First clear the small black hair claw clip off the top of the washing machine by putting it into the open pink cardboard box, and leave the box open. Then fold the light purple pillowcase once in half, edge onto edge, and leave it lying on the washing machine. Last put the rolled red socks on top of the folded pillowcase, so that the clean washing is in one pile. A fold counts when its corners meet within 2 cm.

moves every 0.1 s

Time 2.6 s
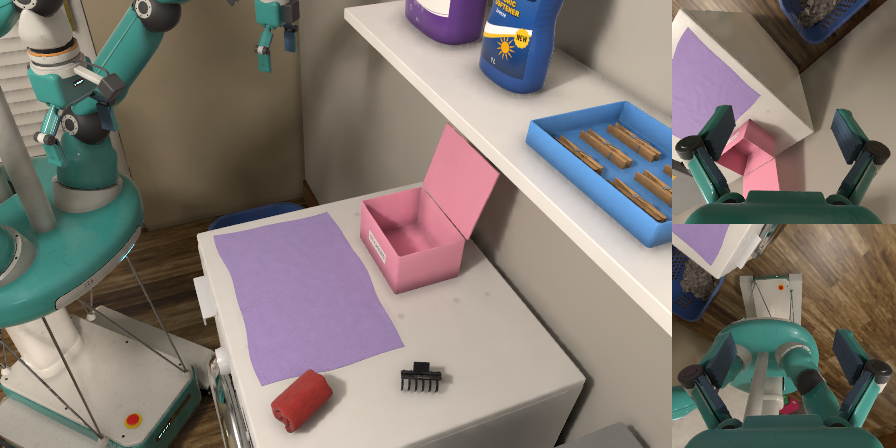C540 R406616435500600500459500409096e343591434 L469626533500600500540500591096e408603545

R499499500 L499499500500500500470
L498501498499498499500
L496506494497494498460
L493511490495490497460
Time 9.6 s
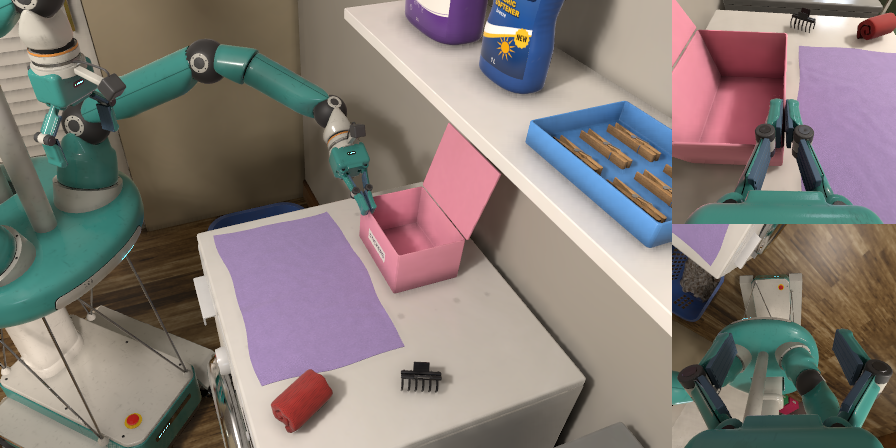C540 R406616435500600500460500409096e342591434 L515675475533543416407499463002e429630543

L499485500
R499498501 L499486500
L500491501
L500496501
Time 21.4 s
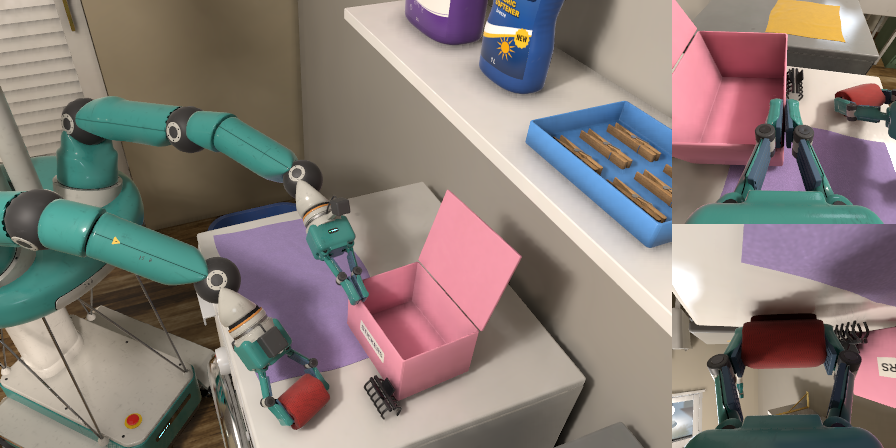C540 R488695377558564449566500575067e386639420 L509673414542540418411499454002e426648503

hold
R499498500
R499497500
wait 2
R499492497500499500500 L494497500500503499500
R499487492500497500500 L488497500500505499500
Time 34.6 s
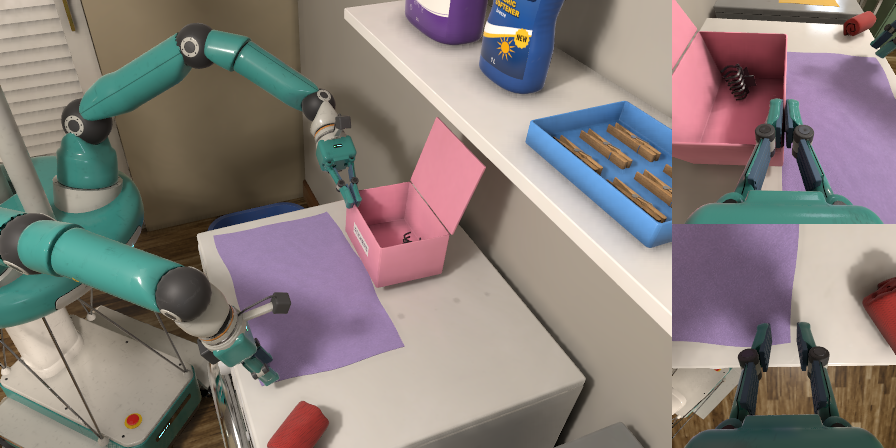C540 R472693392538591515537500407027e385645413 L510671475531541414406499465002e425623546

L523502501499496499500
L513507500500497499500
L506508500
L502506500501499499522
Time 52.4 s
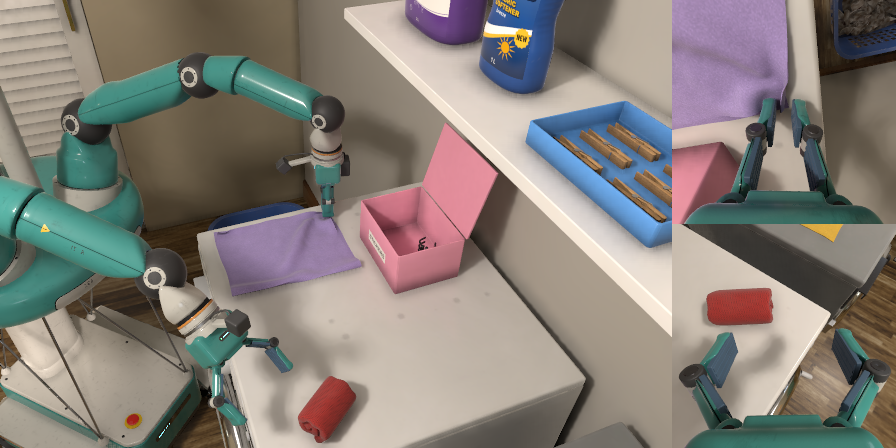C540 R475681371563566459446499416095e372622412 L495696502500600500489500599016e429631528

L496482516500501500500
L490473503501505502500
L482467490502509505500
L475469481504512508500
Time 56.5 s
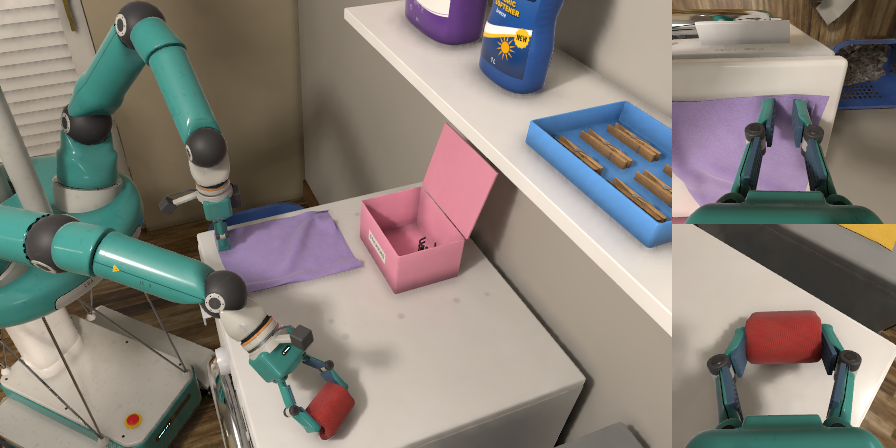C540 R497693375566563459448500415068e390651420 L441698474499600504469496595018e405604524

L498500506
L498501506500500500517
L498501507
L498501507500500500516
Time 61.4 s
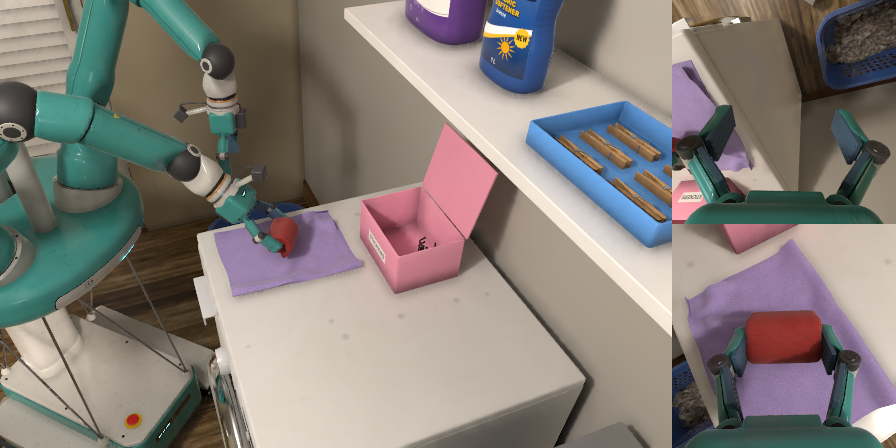C540 R471690469574567490486500401067e374609450 L439682521501599488500512599096e384591561

R500513500500500500529
R499507500
R499501500
hold
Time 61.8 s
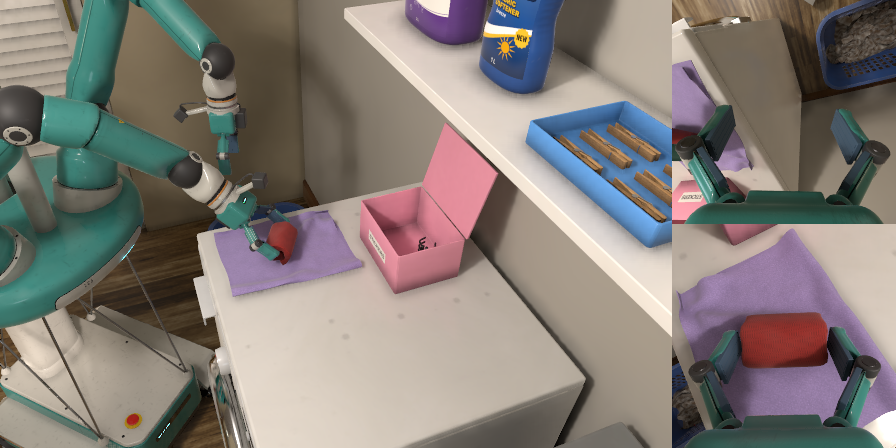C540 R471692469574567490486500401093e376611450 L439682521501599488500512599096e384591561

hold
hold
hold
hold
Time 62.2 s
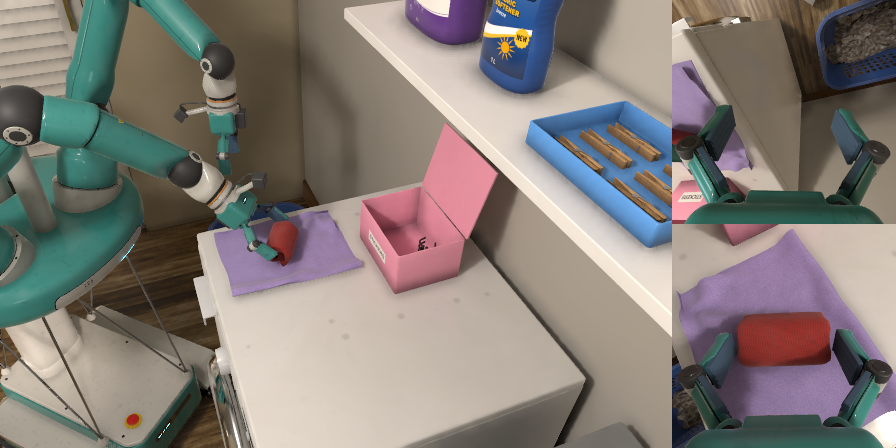C540 R471692469574567490486500401096e376611450 L439682521501599488500512599096e384591561

hold
R495489501
R489480502
R486474502
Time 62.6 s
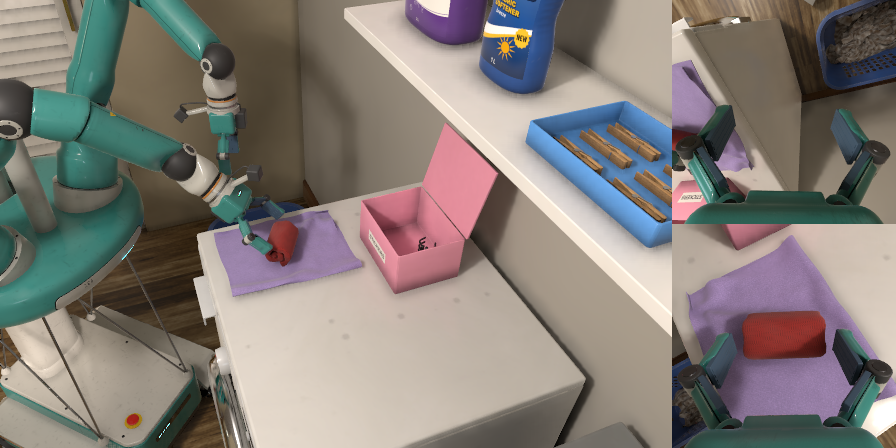C540 R468687469574567490486500401096e373608450 L439682521501599488500512599096e384591561

R486473501
R485468497500501501500
R483464493500503501500
R482462488499505501500
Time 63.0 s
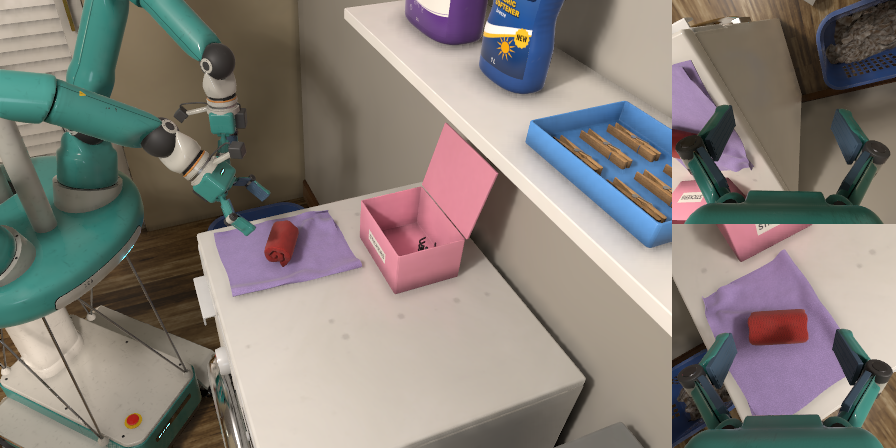C540 R462673467573567488484500401096e364600448 L439682521501599488500512599096e384591561

R484464485499505502500
R488471487499504502500
R492480491500503501500
R496489496500502500500
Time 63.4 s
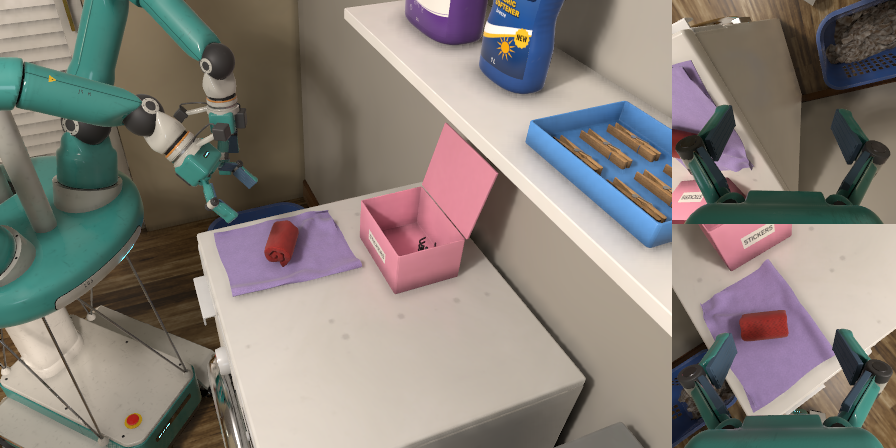C540 R457662462571568483478499402096e356595445 L439682521501599488500512599096e384591561

hold
hold
hold
hold
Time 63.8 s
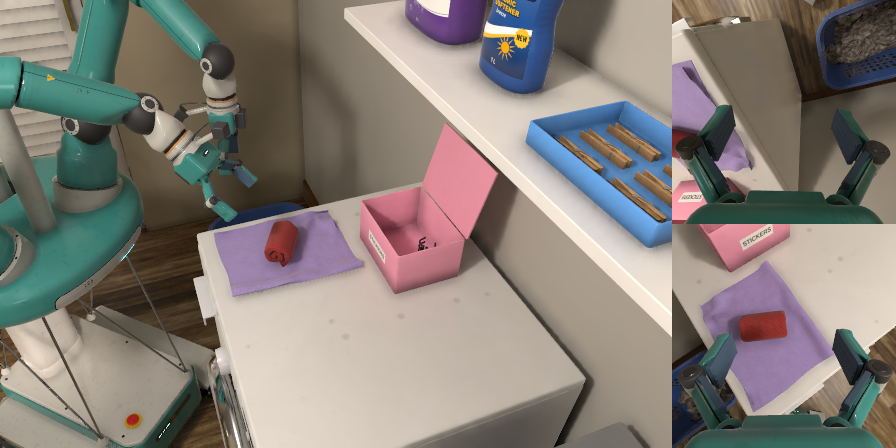C540 R457662462571568483478499402096e355595445 L439682521501599488500512599096e384591561

hold
hold
hold
R499499500
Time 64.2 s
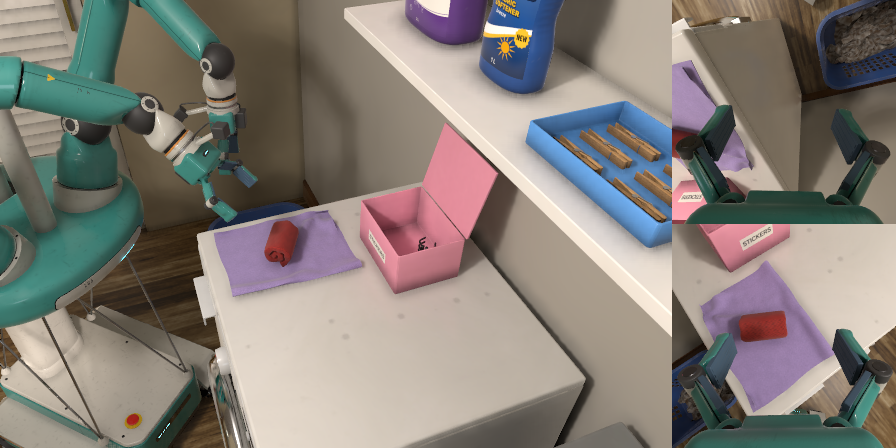C540 R457662462571568483478498402096e355595445 L439682521501599488500512599096e384591561

done
